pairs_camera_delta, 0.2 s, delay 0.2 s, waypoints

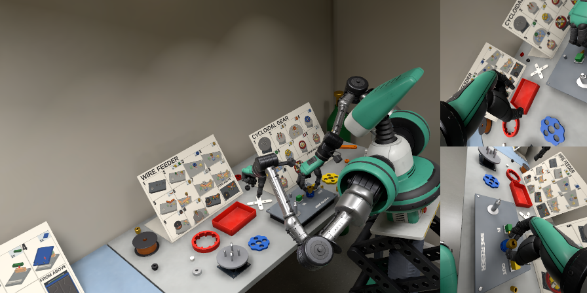R 373 169 1862, 13 87 48, -98 18 -6, 27, tips 14 26 124, 24 68 125, 6 68 125, -10 41 60, -22 39 55. L 134 161 1697, -4 85 53, 26 52 -81, 33, tips 15 -14 124, 15 -79 126, 7 -44 74, -10 -41 66, -21 -39 59. Base. Camera 1169, -12 -87 -48

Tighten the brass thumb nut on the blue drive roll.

R: position x=-1 y=-1 z=+0 rotation rx=-5.2 ry=-34.7 rz=-18.5 thumb thumb_x=+0 thumb_y=+0 thumb_z=+0 index index_x=+0 index_y=+0 index_z=+0 middle middle_x=+0 middle_y=-1 middle_z=+0 ring ring_x=+0 ring_y=+0 ring_z=+5 little little_x=+1 little_y=+0 little_z=+3 | L: position x=+0 y=+0 z=+0 rotation rx=-0.1 ry=+0.0 rz=+0.0 grip=+1 thumb thumb_x=+0 thumb_y=+0 thumb_z=+1 index index_x=+0 index_y=+0 index_z=+0 middle middle_x=+0 middle_y=-1 middle_z=-1 ring ring_x=+0 ring_y=+0 ring_z=+0 little little_x=+0 little_y=+0 little_z=-1 | base forward=+0 left=+1 turn_left=+0.0
